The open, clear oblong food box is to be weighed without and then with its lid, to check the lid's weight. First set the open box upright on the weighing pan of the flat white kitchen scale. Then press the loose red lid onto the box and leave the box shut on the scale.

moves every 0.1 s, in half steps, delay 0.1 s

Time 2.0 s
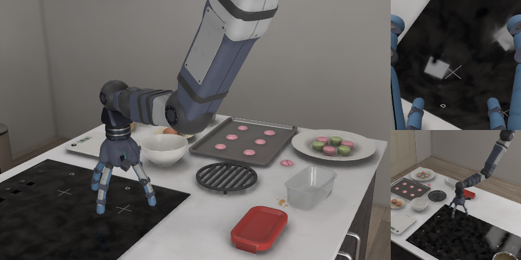C521 R453646523500600500412500548150t500414647i586500647m500586647r414500647e496576472

hold
Ri503500499r497500499
Ri511500495r489500495
Ri520500489r480500489
Ri519500489r481500489
Ri516500489r484500489
Ri511500491r489500491
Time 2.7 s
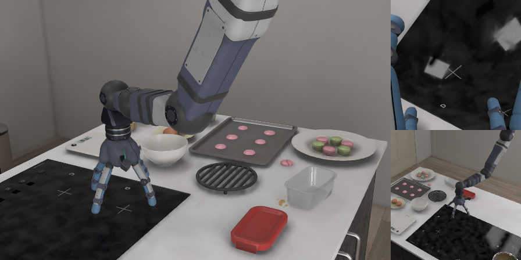C521 R453646523500600500412500548150t500414647i606500636m500586647r394500636e496576472

Ri507500494r493500494
hold
hold
R500488500t500504500m500496500
R500470500t500507500m500493500
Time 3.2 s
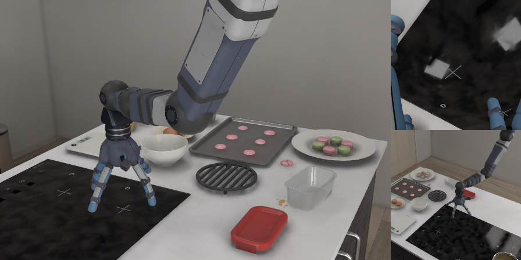C521 R453646523500600500412500548150t500414647i614500629m500585647r386500629e496576472

R500450500500494500500t500510500m500491500
R501436498500488500500t500510500m500490500
R506436492500484500500t500508500m500490500
R513448485498482499500t500507500m500490500
R513468485498486499500t500505500m500491500
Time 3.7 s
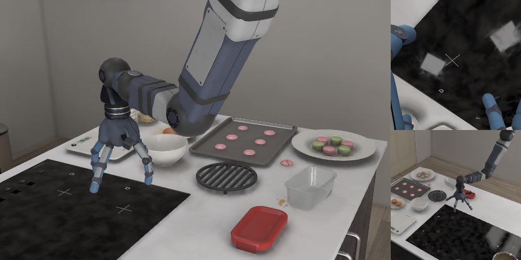C521 R454632522500600501408499540125t500429647i614500629m500570647r386500629e496577471

R506486492t500506500m500496500
Rt500502500m500500499
Rt500505501i498500502m500486500r502500502
Rt500497500i501500500m500499500r499500500
Rt500500499m500501500
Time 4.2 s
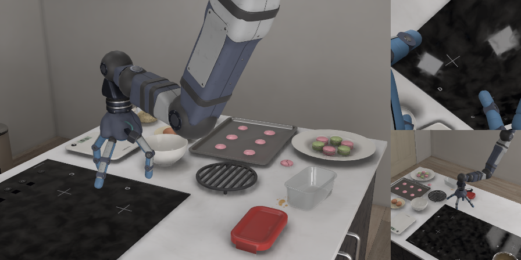C521 R455629521500600500407500536107t500436648i614500630m500559647r386500630e497578470

Rt500501499 B502498498
B507493494
B515485489
Rt500501500 B522477483
B529470477
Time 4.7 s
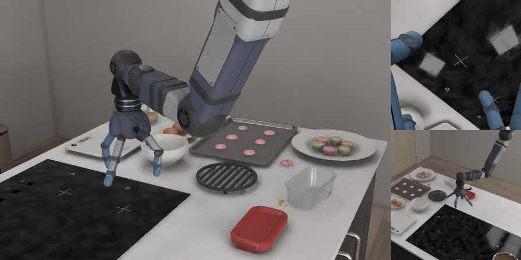C521 R462629524500600500407500538110t500436647i613500630m500563647r387500630e502578472

Rr498500498 B535464472
B539459468
B542454465
B545451463
B547450462
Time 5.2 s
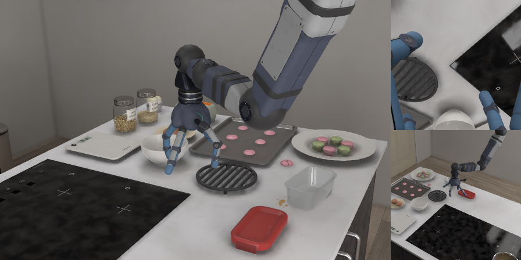C521 R501629537500600500412500548110t500437647i613500630m500563647r387500631e532578480

B547450462
B546450462
B544452464
B541456466
B537461470
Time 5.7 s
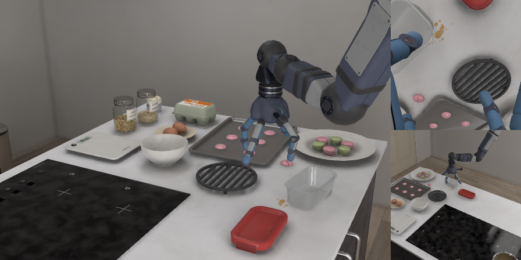C521 R550629547500600500420500560110t500437647i613500630m500563647r387500631e573578486

B532467474
B526473479
B520480484
B512487490
B505495496
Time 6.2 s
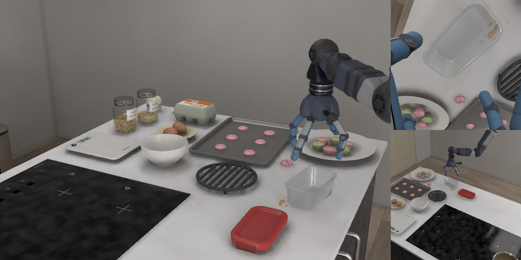C521 R579629549500600500425500566110t500437647i613500631m500563647r387500631e599578487

hold
hold
hold
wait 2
R500510500e500510500
R500528500e500528500
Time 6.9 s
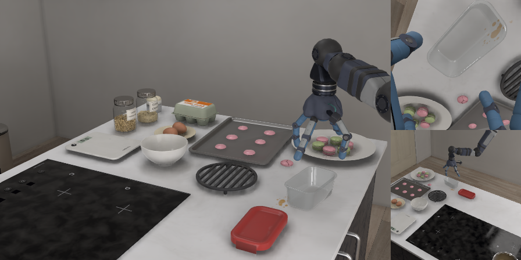C521 R579629550500600500425500566110t500437647i613500631m500563647r387500631e601578487

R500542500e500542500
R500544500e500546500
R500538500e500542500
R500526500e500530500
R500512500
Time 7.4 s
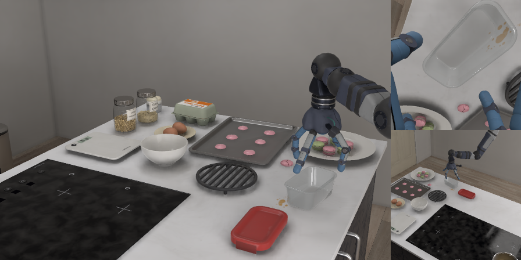C521 R580639550500600500425500566110t500437647i613500631m500563647r387500631e601588487

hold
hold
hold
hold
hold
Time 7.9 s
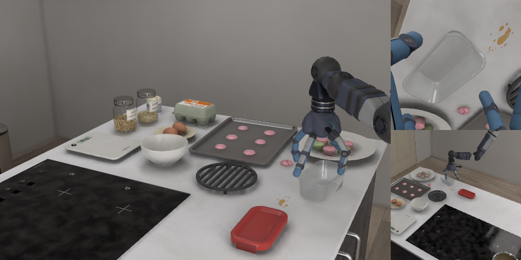C521 R580640550500600500425500566110t500437647i613500631m500563647r387500631e601589487

R510506516500498500500t500502500m500498500r498500498
R520512532500496500500t500506500i499500500m500492500r501500500
R527516543500496500500t500502500i501500499m500498500r498500498
R528518538500496500500t500499500i503500497m500502500r496500496
R518510525t500497500i504500496r496500496
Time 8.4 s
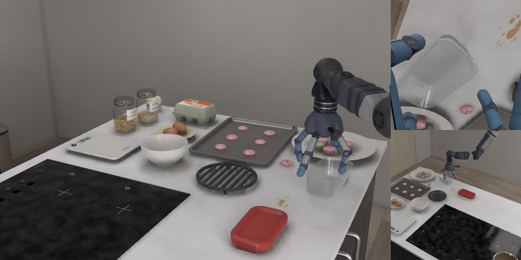C521 R583642555500600500424500565101t500441647i611500633m500558647r390500633e602587491

Rr496500496
R500502500i503500498
Ri502500498r496500496
R500500500i503500497
hold
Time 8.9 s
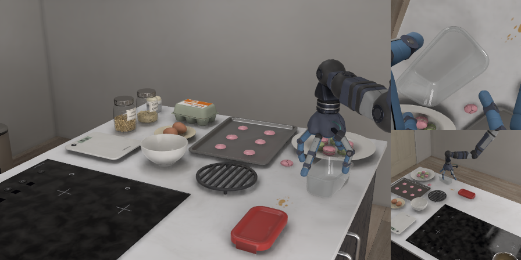C521 R585644558500600500423500564108t500438647i613500631m500562647r389500632e603586494

hold
R498500499r496500496
R497500500
hold
Rr496500496
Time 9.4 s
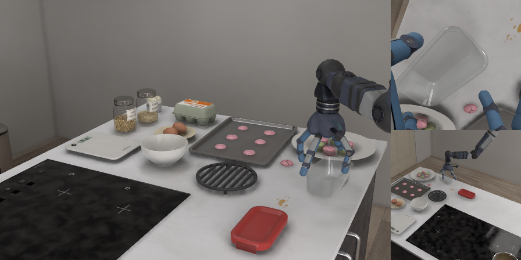C521 R585644558500600500423500564108t500438647i614500629m500562647r390500633e603586494

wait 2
Rr496500496 B504501500
B514501500
B525502500
Rr496500496 B527502500
B518501500
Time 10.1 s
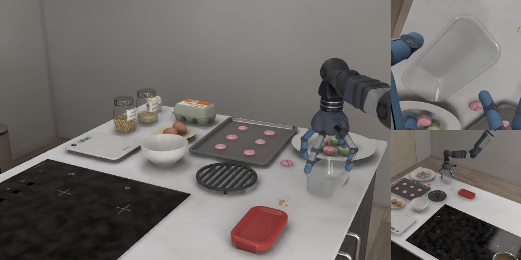C521 R590644563500600500423500564108t500438647i614500629m500562647r390500633e606586498

hold
hold
Rr496500496
hold
hold
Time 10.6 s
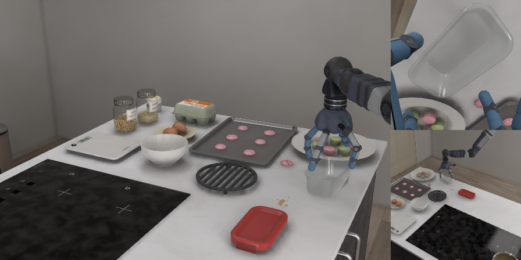C521 R592644565500600500423500564108t500438647i614500629m500562647r390500634e609586501

R498518499t500501500r495500495
R498536499t500504500m500496500
R500538497t500505500m500495500
R500528500
R500518500m500495500
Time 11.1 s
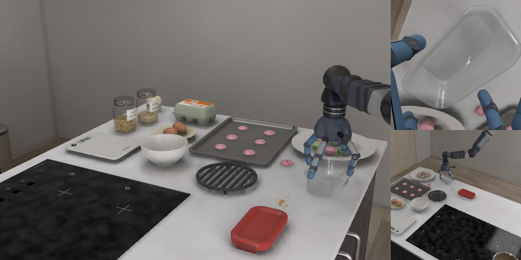C521 R592650565500600500423500564100t500442647i614500629m500558647r390500633e609586501

R500510500t500501500m500495500
R500506500t500501500m500495500
R500504500t500503500m500495500
R500502500t500505500m500495500
Rt500505500m500495500
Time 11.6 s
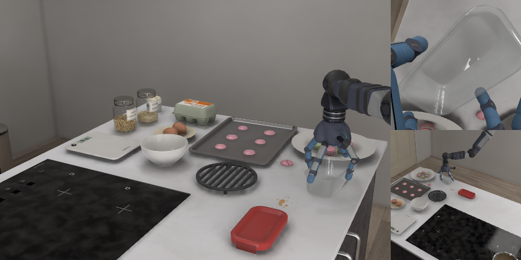C521 R592652565500600500423500564091t500445647i614500629m500552647r390500633e609586501

Rt500505500m500495500
Rt500505500m500495500
Rt500501500m500498500
Rt500504500i498500502m500493499r496500497
Rt500508499i494500505m500487498r499500500
Rt500511498i494500505m500484497r504500503
Ri494500505m500486497r507500506
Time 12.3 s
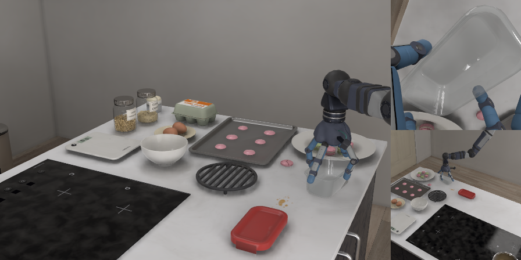C521 R592652565500600500423500564080t500450647i612500631m500546647r388500632e609586501

Rt500512498i494500505m500484497r507500505
Ri493500505r504500503
Ri493500505r503500502
Ri494500504r504500502
Ri494500504r502500501
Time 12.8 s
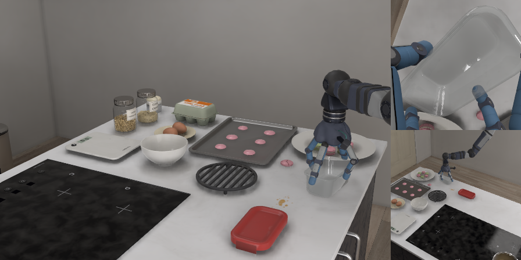C521 R592652565500600500423500564078t500451646i603500639m500546646r397500639e609586501

R502486501i496500502r503500502
R502464501r505500503
R500438500i498500501r504500502
R500416500500502500500i497500502r502500501
R496402507i496500502r502500501
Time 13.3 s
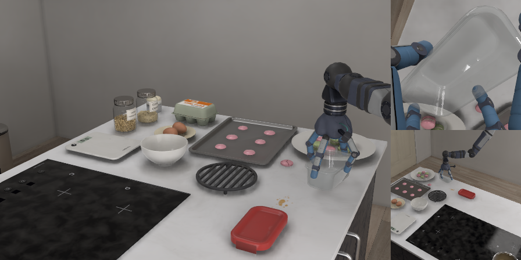C521 R592645565500600500423500564078t500451646i596500642m500546646r404500643e609586500

R494398521498502499500i498500501r502500501
R485404540498504499500
R477416559i499500500
R465422567499502502500
R456422563499502502500r502500501
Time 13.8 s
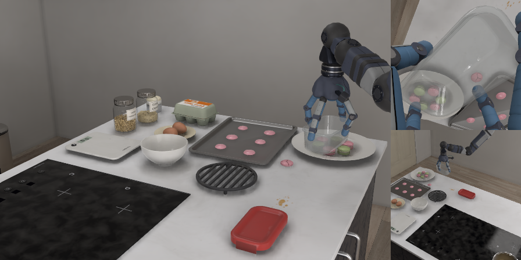C521 R589621573500600500425500566078t500451646i593500644m500546646r406500644e606577511

R445422551500504500500i497500501
R434426536
R418436518500502500500
R409450498500502500500
R403466483502504501500
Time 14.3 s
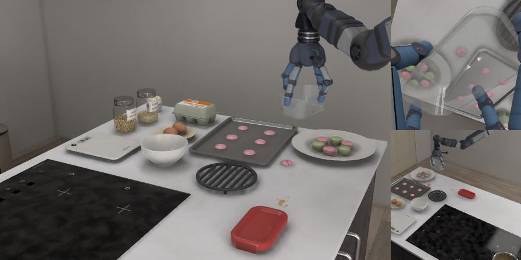C521 R573601584500600500426500568078t500451646i591500644m500546646r407500644e596558524

R401484473
R408494479500502500500
R423498499
R450498511
hold
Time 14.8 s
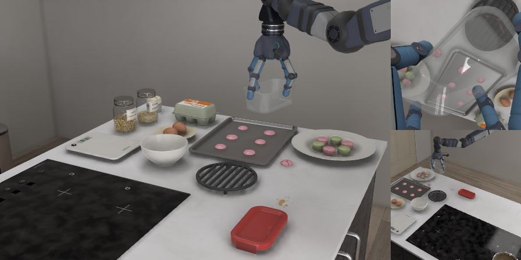C521 R549597580501600500428501569078t500451646i591500644m500546646r407500644e582547524

R496500502
hold
hold
B500502501
B500508503
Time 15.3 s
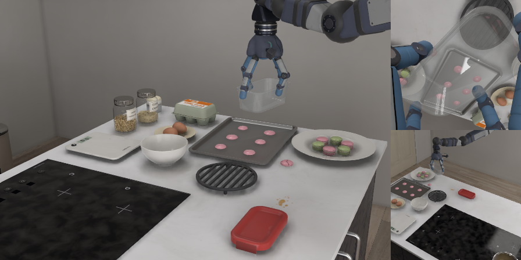C521 R546597581500600500428500569078t500451646i591500644m500546646r407500644e580544524

B500517505
B500526508
B501535511
B501543514
R499498502500502500500 B500550517
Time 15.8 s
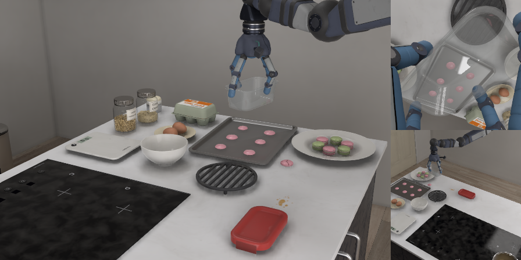C521 R537597587500600500426500567078t500451646i591500644m500546646r407500644e572544531

B500556519
B500561520
B500565522
R500500500 B500568523
B500571523
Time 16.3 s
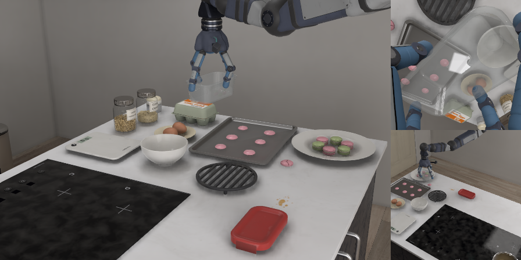C521 R507597603500600500422500563078t500451646i591500644m500546646r407500644e547544550

B500572523
B500571524
B500570524
B500567523
B500564521
